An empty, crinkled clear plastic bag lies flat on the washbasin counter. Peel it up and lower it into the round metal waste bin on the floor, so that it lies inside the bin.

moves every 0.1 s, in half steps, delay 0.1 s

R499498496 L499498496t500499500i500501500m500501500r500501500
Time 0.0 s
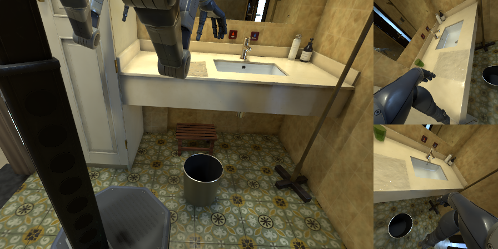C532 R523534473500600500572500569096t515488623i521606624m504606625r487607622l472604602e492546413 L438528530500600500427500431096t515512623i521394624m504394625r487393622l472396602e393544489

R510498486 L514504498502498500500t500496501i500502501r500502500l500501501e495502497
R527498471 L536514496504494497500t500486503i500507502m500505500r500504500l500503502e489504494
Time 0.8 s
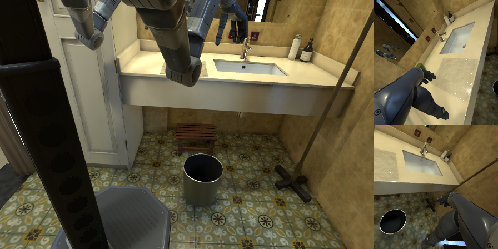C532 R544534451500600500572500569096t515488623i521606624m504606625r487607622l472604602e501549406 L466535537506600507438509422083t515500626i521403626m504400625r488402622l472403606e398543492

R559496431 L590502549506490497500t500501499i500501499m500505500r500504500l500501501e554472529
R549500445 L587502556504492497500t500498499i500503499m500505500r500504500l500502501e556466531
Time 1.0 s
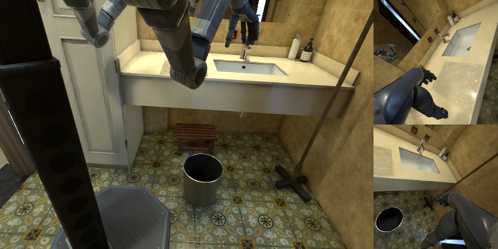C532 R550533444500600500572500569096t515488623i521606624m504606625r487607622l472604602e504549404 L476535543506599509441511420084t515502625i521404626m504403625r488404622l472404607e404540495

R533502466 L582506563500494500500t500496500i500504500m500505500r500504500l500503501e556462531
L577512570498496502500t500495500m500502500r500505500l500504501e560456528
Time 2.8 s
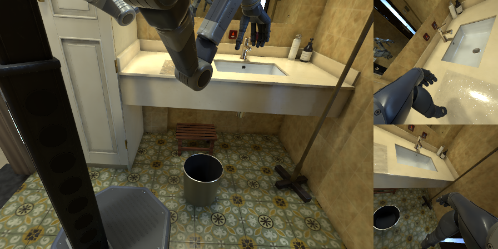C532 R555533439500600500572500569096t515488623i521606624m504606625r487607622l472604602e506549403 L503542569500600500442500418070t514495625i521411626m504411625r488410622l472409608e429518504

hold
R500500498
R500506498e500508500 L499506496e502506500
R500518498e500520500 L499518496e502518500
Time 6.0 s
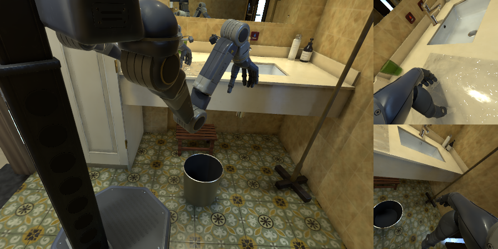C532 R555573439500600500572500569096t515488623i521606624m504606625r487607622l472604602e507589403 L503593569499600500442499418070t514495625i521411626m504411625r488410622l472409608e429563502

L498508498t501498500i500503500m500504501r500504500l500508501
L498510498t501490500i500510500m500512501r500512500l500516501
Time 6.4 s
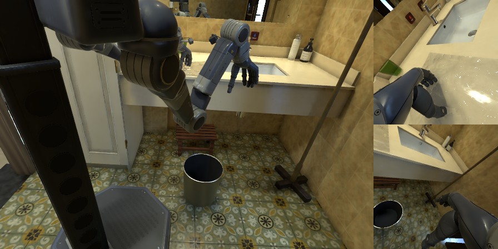C532 R555573439500600500572500569096t515488623i521606624m504606625r487607622l472604602e507589403 L504593570500600501442501419062t515492625i521417626m504415626r488417622l472420609e428563502

Lt500490500i500512500m500496500r500512500l500513500
L498512498t500490500i500513500r500512500l500512500
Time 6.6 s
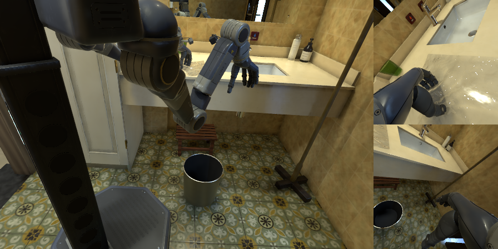C532 R555573439500600500572500569096t515488623i521606624m504606625r487607622l472604602e507589403 L503593570500600501442501419054t515490625i521422626m504419626r488424622l472428609e428563502

Lt500490500i500508500m500494500r500512500l501505500
Lt501494499i500505498m500508499r500499500l501493500
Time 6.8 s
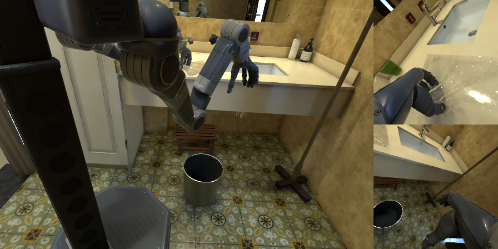C532 R555573439500600500572500569096t515488623i521606624m504606625r487607622l472604602e507589403 L504593570500600501442501418049t515485625i521427626m504415626r488432622l472436609e429563502

Lt501486497i500510497m500513499r500499500l500493500
Lt502479495i500514496m500514498l500496500
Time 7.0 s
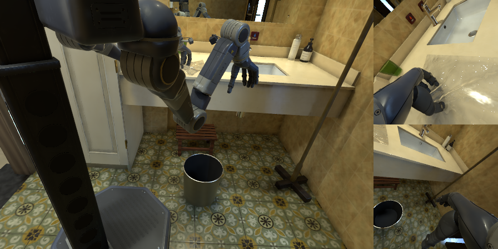C532 R555573439500600500572500569096t515488623i521606624m504606625r487607622l472604602e507589403 L504593570500600501442501418044t515483625i521428625m504419625r488433622l473431609e429563502

Lt502479496r500501500l500501500
L497508496t502483496i499510498m500507499r500503500l500504500
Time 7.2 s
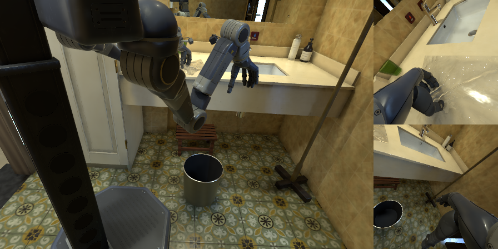C532 R555573439500600500572500569096t515488623i521606624m504606625r487607622l472604602e507589403 L504593570500600500442500418025t515472622i521436624m504428624r488433622l472430609e429563502

L497504494t501490498i499509499m500506500r500504500l500505500
Lt501491498i499509499m500505500r500504500l500505500
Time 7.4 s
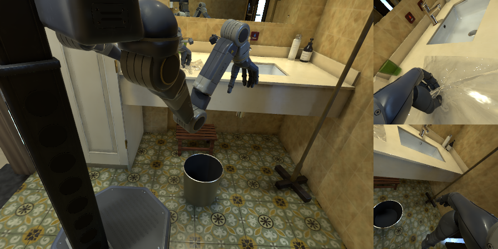C532 R555573439500600500572500569096t515488623i521606624m504606625r487607622l472604602e507589403 L504594570500600500442500418016t515466621i521438623m504432623r488434622l472432609e429563502

L495504497t501491498i500509498m500504500r500505500l500505500
L496500499t501490497i500510498m500504500r500505500l500505500
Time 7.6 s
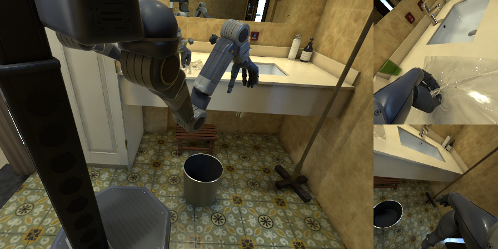C532 R555573439500600500572500569096t515488623i521606624m504606625r487607622l472604602e507589403 L504593569500600500442500418012t515465622i520440624m504435624r488437622l472435609e428563502

L498492498t501490497i500510498m500504500r500505500l500504500
L499480496t501489497i500510498m500504500r500504500l500504500
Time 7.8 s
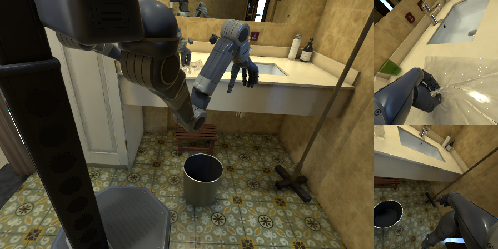C532 R555573439500600500572500569096t515488623i521606624m504606625r487607622l472604602e507589403 L503593570500600500442500418009t515464622i521442624m504437624r488440622l472438609e429563502

L501466496t502488497i500510497m500504500r500504500l500504500
L503452491t502488496i499511496r500504499l500504500
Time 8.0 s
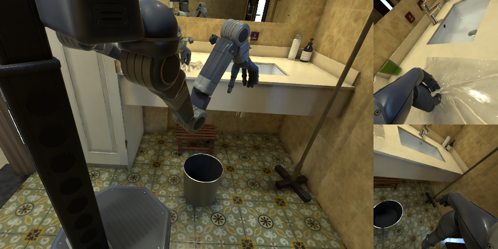C532 R555573439500600500572500569096t515488623i521606624m504606625r487607622l472604602e507589403 L503591569500600500442499418006t515462622i521443625m504440624r488442622l472440609e429562502

L504442487t502488496i499512496m500504499r500504499l500504500
L506432479i499512496r500504499
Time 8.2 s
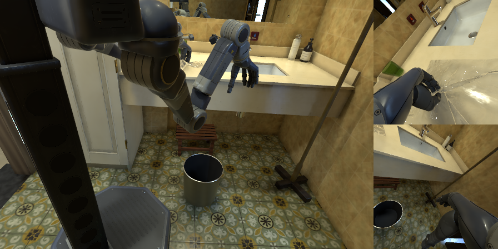C532 R555573439500600500572500569096t515488623i521606624m504606625r487607622l472604602e507589403 L504586569500600500442500418003t515461622i521444625m504442624r487443622l472443609e430559503

L509426472t502488496i499512496e508466511
L512424465i499513496m500503500r500503500l500502500
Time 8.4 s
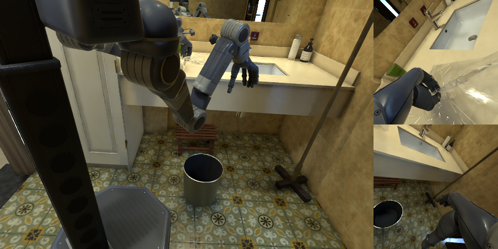C532 R555573439500600500572500569096t515488623i521606624m504606625r487607622l472604602e507589403 L505578566500600500442500418002t516460622i521444625m504443623r487445621l472444609e430556504

L512428463t501488496i499514496r500503500
L512442465t501487495l500502500
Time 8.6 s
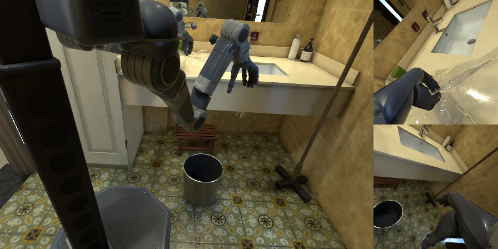C532 R555573439500600500572500569096t515488623i521606624m504606625r487607622l472604602e507589403 L506570563500600500442500418001t516460622i521444626m504443624r487447622l472445609e432553505

L508458474t502486495i499515495m500504499r500503500l500502500
L503480485t502485495m500504499r500503500l500503500
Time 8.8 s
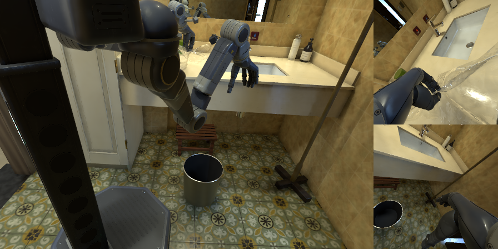C532 R555573439500600500572500569096t515488623i521606624m504606625r487607622l472604602e507589403 L508565560500600500442500418001t516461622i521445626m504444624r487448622l472447609e433551505

Lt502484494
L500498498i498515495m500504499r500503499
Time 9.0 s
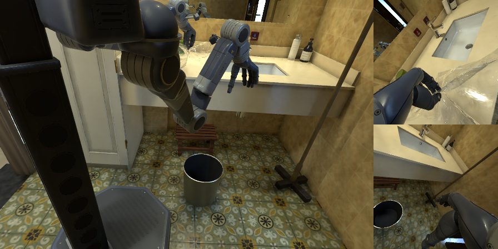C532 R555573439500600500572500569096t515488623i521606624m504606625r487607622l472604602e507589403 L508563559500600500442500418001t516461623i522446626m504445624r487449622l472448609e433551505

Lt501483493i498515494l501501500
Lm500504498r500503499l500501500
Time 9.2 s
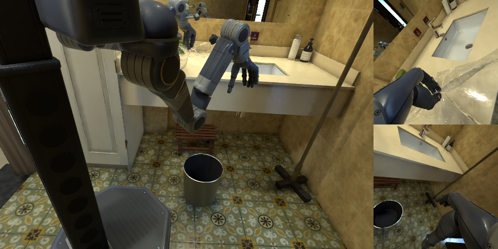C532 R555573439500600500572500569096t515488623i521606624m504606625r487607622l472604602e507589403 L508563559499600500442500418000t516461623i521446626m504445624r487450622l472449609e433551505

Lt502481493i499515494m501504498l500502500
hold
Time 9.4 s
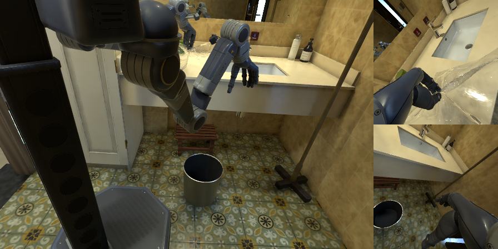C532 R555573439500600500572500569096t515488623i521606624m504606625r487607622l472604602e507589403 L508563559500600500442500418000t515462623i521447626m504446624r487451622l472450609e433551505

hold
Li499516494m500504499
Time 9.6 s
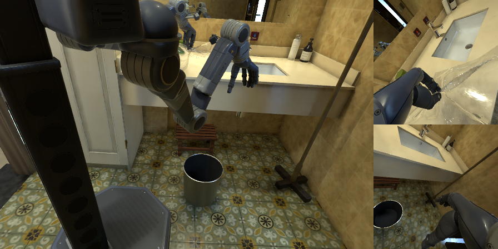C532 R555573439500600500572500569096t515488623i521606624m504606625r487607622l472604602e507589403 L508563559500600500442500418000t515461623i521447626m505446624r487452621l472451609e433551505

hold
L503498485500502500500m500505499
L514498463500506500500t502480492m500505498
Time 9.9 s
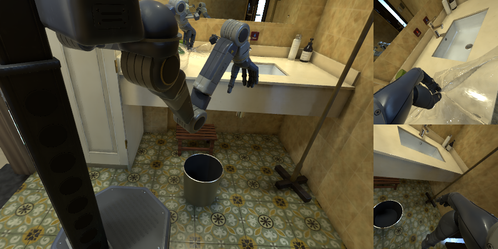C532 R555573439500600500572500569096t515488623i521606624m504606625r487607622l472604602e507589403 L508563559500600500442500418000t516462624i522447626m504447624r487452621l472451609e433550505

L527498434500510500500i497516494
L535496411500512500500
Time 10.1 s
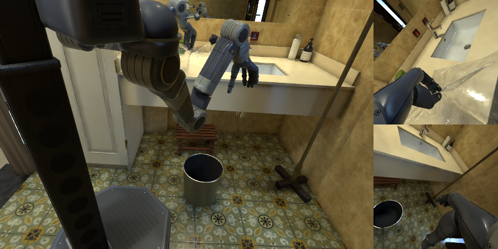C532 R555573440500600500572500569096t515488623i521606624m504606625r487607622l472604602e507589403 L510563555500600500440500420000t516461623i523447626m504446625r487452622l472451609e434553504

L539498398500514500500e518516487
L538500402500514500500e520512486
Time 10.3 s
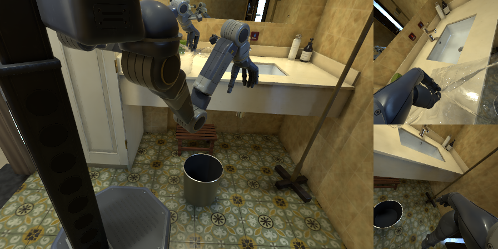C532 R555573439500600500572500569096t515488623i521606624m504606625r487607622l472604602e507589403 L515563545500600500436500423000t514460623i520446626m504446625r487452621l472451609e436555503

L538510404498514502500e524514484
L536518404498516502500i499517493e523520482
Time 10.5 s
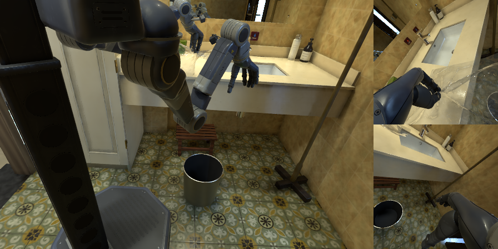C532 R555573439500600500572500569096t515488623i521606624m504606625r487607622l472604602e506589402 L519564534500600500432500426000t514460623i520447626m504446625r487452621l472451609e438556501

L536526406498516502500e523522480
L539530410496516503500m500506497e525520479
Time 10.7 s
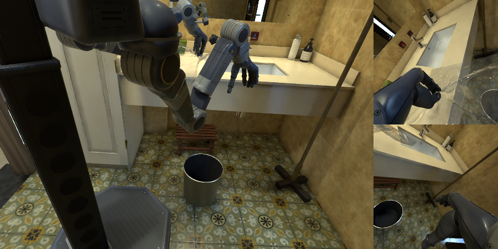C532 R555573439500600500572500569096t515488623i521606624m504606625r487607622l472604602e506589402 L522565527499600500429499430000t516460623i523447626m504447625r487452621l472451609e439558500

L540538414496516503500t501479492i493512495
L536550418498516502500i494513495
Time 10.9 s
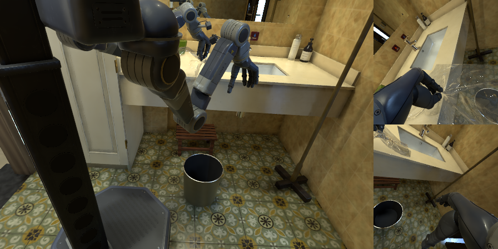C532 R555573439500600500572500569096t515488623i521606624m504606625r487607622l472604602e507589403 L527570515498600499424497435000t515462624i525451625m504448624r487452622l472451609e443561497

L532562425498516502500m501505498
L529572432496516503500i498514494
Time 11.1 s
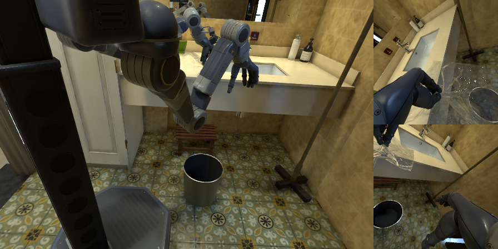C532 R555573439500600500572500569096t515488623i521606624m504606625r487607622l472604602e507589403 L531576506497600499420496440000t512462624i520450626m503448624r487452621l472451609e445565494

L528580438496514503500
L524586443498514502500
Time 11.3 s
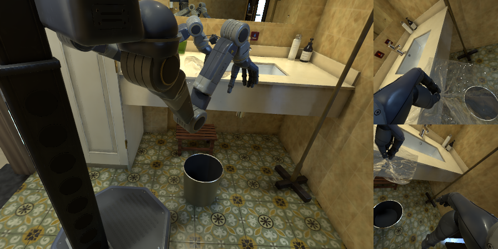C532 R555573439500600500572500569096t515488623i521606624m504606625r487607622l472604602e507589403 L534584499495600497417495445000t511461624i518449626m504447625r487452621l472451609e445569490

L518590452498512502500e496534476
L514594465496512503500e492530479
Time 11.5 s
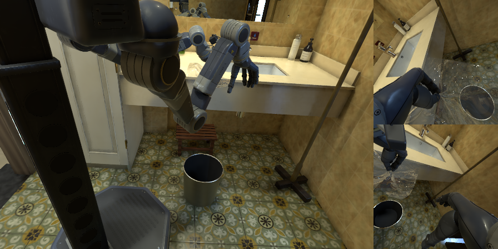C532 R555573439500600500572500569096t515488623i521606624m504606625r487607622l472604602e507589403 L537594493494600497414493449000t510462624i517449626m504447625r487452621l472451609e445573488

L512598478496510503500e492530479
L507602483498510502500
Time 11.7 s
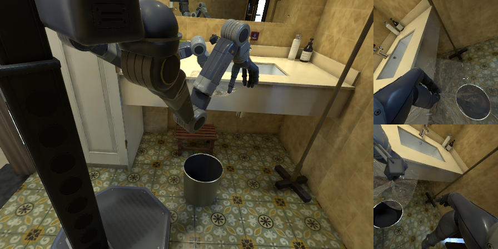C532 R555573439500600500572500569096t515488623i521606624m504606625r487607622l472604602e507589403 L538602490493600496413492452000t510461624i517449626m504447625r487452621l472451609e445575487

L504602487498508502500
L504600489499508504500
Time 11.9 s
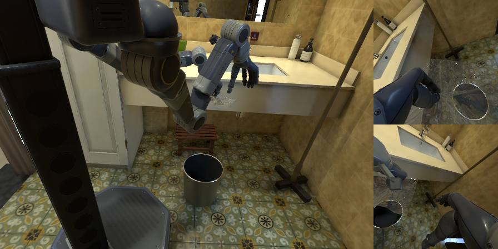C532 R555573439500600500572500569096t515488623i521606624m504606625r487607622l472604602e507589403 L539616488491599496411490456000t511461624i517449626m504447625r487453621l472451609e443580483

L501600494499508504500
L498602498498506502500
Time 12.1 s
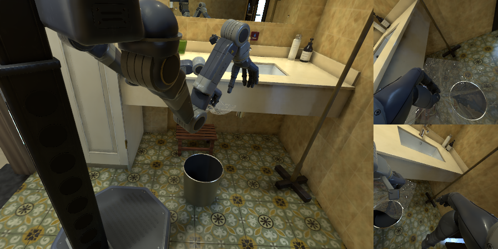C532 R555573439500600500572500569096t515488623i521606624m504606625r487607622l472604602e507589403 L540624487489599495410488458000t510461624i517449626m504447625r487453621l472451609e443581482

L496602499498506502500
L498600498498506502500e511506482
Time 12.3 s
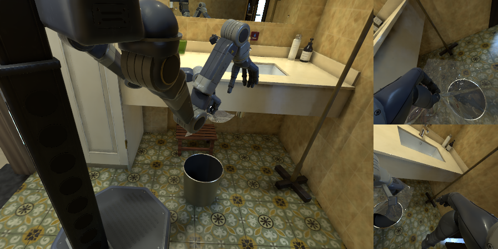C532 R555573439500600500572500569096t515488623i521606624m504606625r487607622l472604602e507589403 L539636487488599495409487461000t510461624i517449626m504447625r487453621l472451609e443583479

L500602498500504502500e519500480
L496602501500504502500e524500475
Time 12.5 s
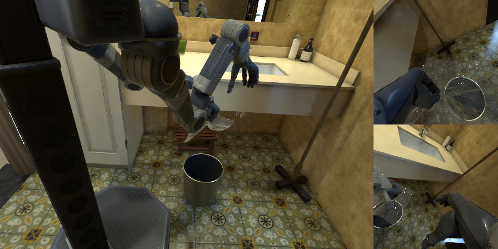C532 R555573439500600500572500569096t515488623i521606624m504606625r487607622l472604602e506589402 L539650487486599494408485463000t510461624i517449626m504447625r487452621l472451609e445584476

L492592503498504502500e530500472
L495574507498502502500e536492473
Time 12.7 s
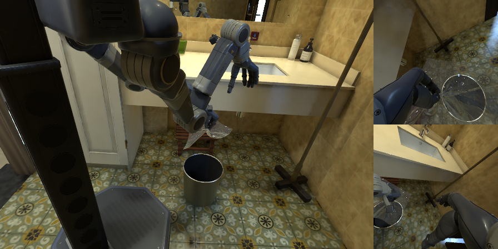C532 R555573439500600500572500569096t515488623i521606624m504606625r487607622l472604602e506589402 L539661487484599494408483465000t510461624i517449626m504447625r487453621l472451609e448584473

L499546506
L498518502
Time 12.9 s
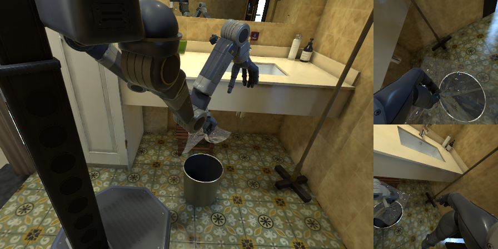C532 R555573439500600500572500569096t515488623i521606624m504606625r487607622l472604602e507589403 L538669488483598494408482466000t510461624i517449626m504447625r487453621l472451609e452583470

hold
hold
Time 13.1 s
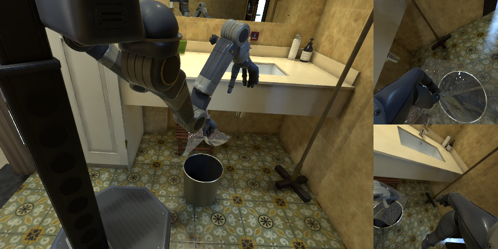C532 R555573439500600500572500569096t515488623i521606624m504606625r487607622l472604602e507589403 L538670488483598494408482466000t510461624i517449626m504447625r487453621l472451609e452583470

hold
hold
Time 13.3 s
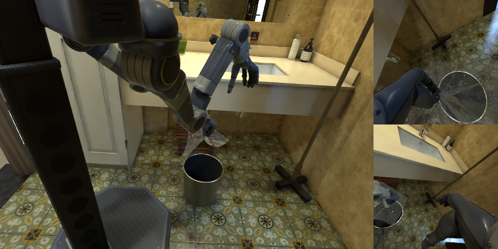C532 R555573439500600500572500569096t515488623i521606624m504606625r487607622l472604602e507589403 L538670488484598494408482466000t510461624i517449626m504447625r487453621l472451609e452583470

hold
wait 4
R498502498 L498502500
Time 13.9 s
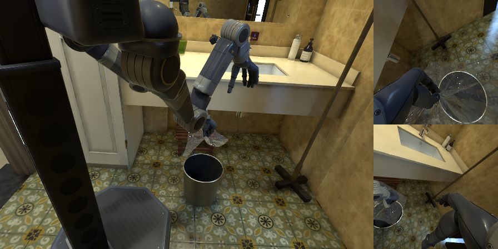C532 R555573439500600500572500569096t515488623i521606624m504606625r487607622l472604602e507589403 L538670488484598494408482466000t510461624i517449626m504447625r487453621l472451609e452583470

R498508498e500510500 L498508500e502508498
R498516500e500518502 L498514498e500520500
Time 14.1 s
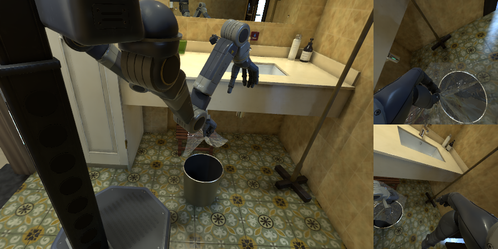C532 R555574439500600500572500569096t515488623i521606624m504606625r487607622l472604602e506590402 L538670488483598494408482466000t510461624i517449626m504447625r487453621l472451609e452584470

R498522500e500524502 L498522498e500526500
R498528500e500530500 L498528498e502528500
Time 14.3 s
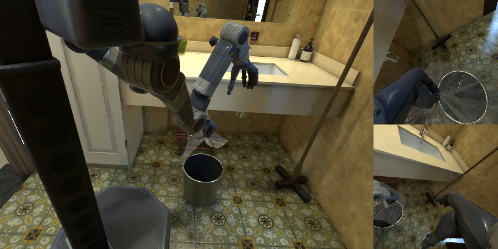C532 R555576439500600500572500569096t515488623i521606624m504606625r487607622l472604602e506592403 L538672488484598494408482466000t510461624i517449626m504447625r487453621l472451609e452587470

R500534498e500536500 L498534498e502534500
R500540498e500542498 L498540500e504538497
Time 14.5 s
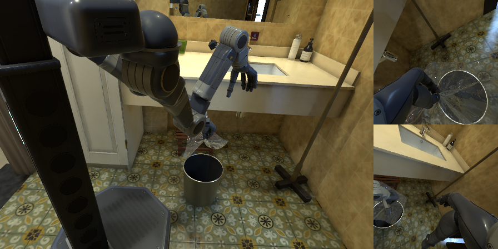C532 R555580439500600500572500569096t515488623i521606624m504606625r487607622l472604602e506596403 L538676488484598494408482466000t510461624i517449626m504447625r487453621l472451609e452591470

R498546498e497546496 L498546500e507538495
R498550500e495548495 L500548498e511538492
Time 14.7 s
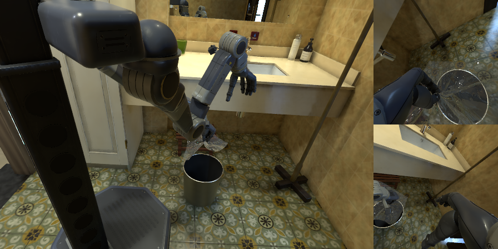C532 R555584439500600500572500569096t515488623i521606624m504606625r487607622l472604602e506601402 L538681488484598494408482466000t510461624i517449626m504447625r487453621l472451609e452595470

R498546500e497544496 L500544498e507538495
R498542498e500542498 L498542498e504538497
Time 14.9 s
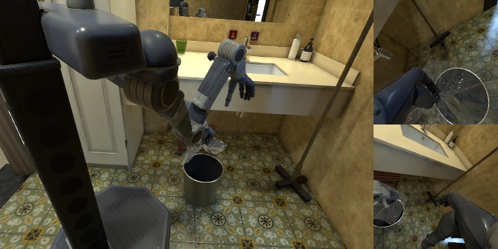C532 R555590439500600500572500569096t515488623i521606624m504606625r487607622l472604602e506606402 L538686488484598494408482466000t510461624i517449626m504447625r487453621l472451609e453599469

R500540498e500540500 L496540501e502540498
R500538498e500540500 L498538500e502540498
